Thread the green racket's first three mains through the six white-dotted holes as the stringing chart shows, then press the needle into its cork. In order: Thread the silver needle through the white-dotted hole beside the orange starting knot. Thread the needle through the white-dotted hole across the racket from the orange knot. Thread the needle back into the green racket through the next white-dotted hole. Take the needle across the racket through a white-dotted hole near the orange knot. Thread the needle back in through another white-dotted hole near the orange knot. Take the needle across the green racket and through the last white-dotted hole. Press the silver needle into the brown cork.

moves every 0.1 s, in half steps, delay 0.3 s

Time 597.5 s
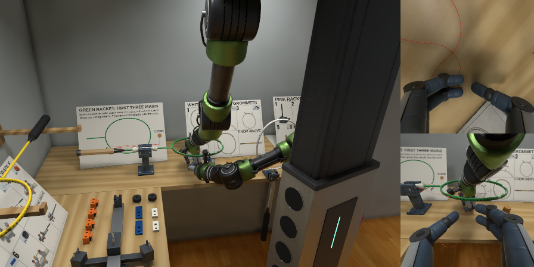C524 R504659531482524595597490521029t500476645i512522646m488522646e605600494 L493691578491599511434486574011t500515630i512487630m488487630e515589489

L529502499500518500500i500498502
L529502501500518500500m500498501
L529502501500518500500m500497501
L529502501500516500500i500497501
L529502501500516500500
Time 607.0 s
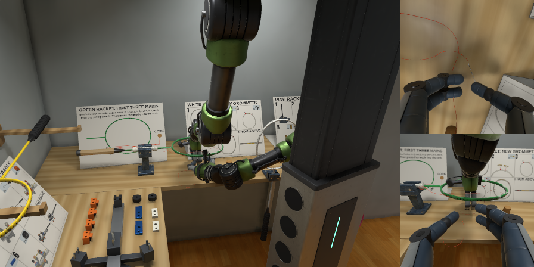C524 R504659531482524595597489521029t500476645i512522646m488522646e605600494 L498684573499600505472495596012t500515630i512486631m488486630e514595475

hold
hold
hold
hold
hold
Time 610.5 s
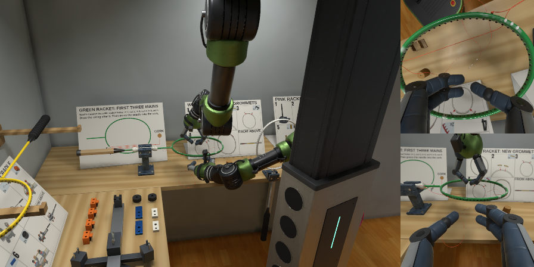C524 R504659531482524595597490521029t500476645i512522646m488522646e605600494 L499659574509600502402509517009t500514630i512487631m488488631e516591485

L498496494500412485500
L500496492505414486500
L500496494510414489500
L500498494512414491500
L500500494514414492500
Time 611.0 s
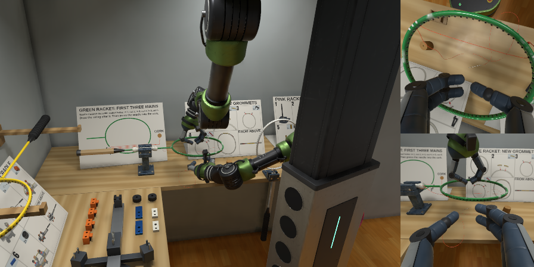C524 R504659531482524595597490521029t500476645i512522646m488522646e605600494 L499658574517598510410520460009t500514630i512487631m488488631e513588490

L500500494514414492500
L503500495514414492500
L503500495514414492500
L503498497516412492500
L503500495514412492500
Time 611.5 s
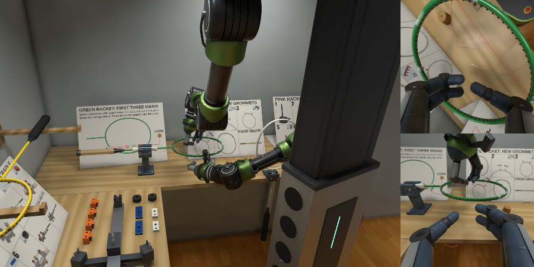C524 R504659531482524595597490521029t500476645i512522646m488522646e605600494 L499658574514596525443529423009t500514630i512487631m488488631e512589488

L501498496514412492500
L501498498508412492500
L503498497500412492500
L504496499494414491500
L504498499491414490500
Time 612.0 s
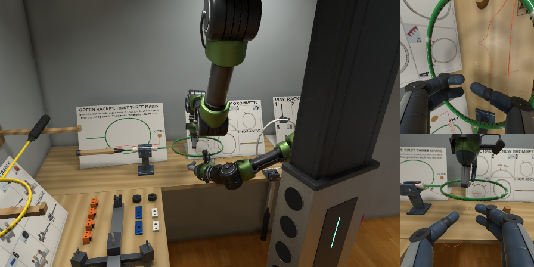C524 R504659531482524595597489521029t500476645i512522646m488522646e605600494 L498658574497592540502540408009t500514630i512487631m488488631e512592483

L502498499489414490500
L502500499489412490500
L502498499491412490500
L502500499491412490500
L503502497491412490500
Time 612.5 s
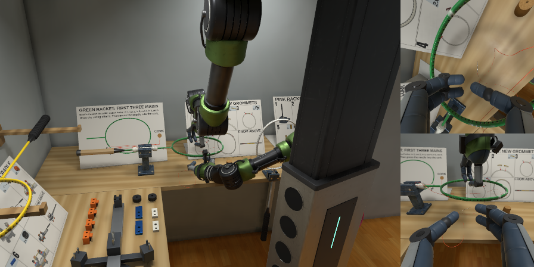C524 R504659531482524595597489521029t500476645i512522646m488522646e605600494 L498658575482593533550537422009t500514630i512487631m488488631e512591484

L501506498489412490500
L501514498491412490500
L501524496493412487500
L500540492495412487500
L497554490495416487500
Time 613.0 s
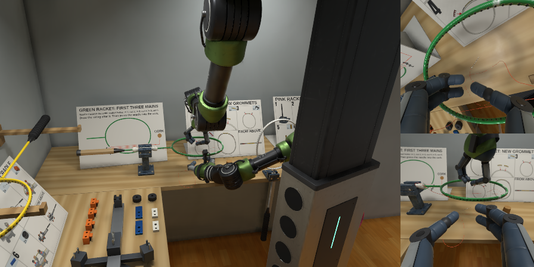C524 R504659531482524595597490521029t500476645i512522646m488522646e605600494 L497658574474596511590528467009t500514630i512487631m488488631e510589488

L497566488495434489500
L497574488498454492500
L497576488498474494500
L497574488499486496500
L496568491499492498500
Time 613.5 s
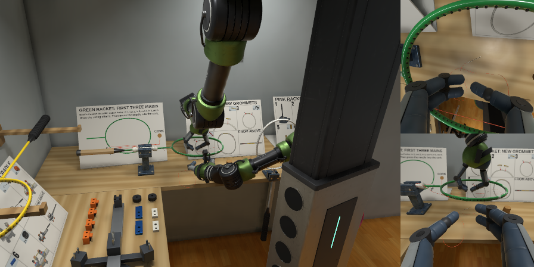C524 R504659531482524595597490521029t500476645i512522646m488522646e605600494 L497667572481598493596520520009t500514630i512487631m488488631e508588490

L496560491499496498500
L490550486
L482538480
L476526473
L473518468
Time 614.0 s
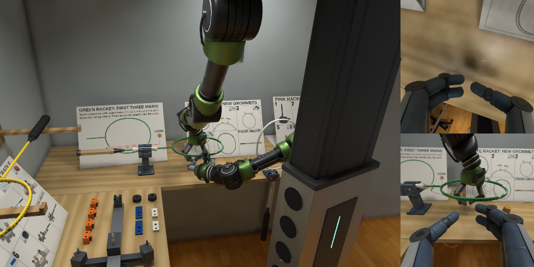C524 R504659531482524595597489521029t500476645i512522646m488522646e605600494 L496681570485598489593518532009t500514630i512487631m488488631e506584495

L473512468
L475508469
L479506474
L483504482
L489502488
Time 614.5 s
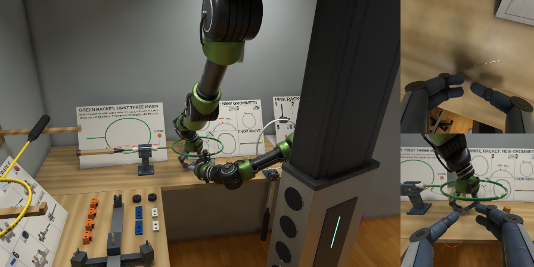C524 R504659531482524595597490521029t500476645i512522646m488522646e605600494 L492687567485598489593517532009t500514630i512487631m488488631e504584495

hold
L499498496500498500500
hold
hold
hold
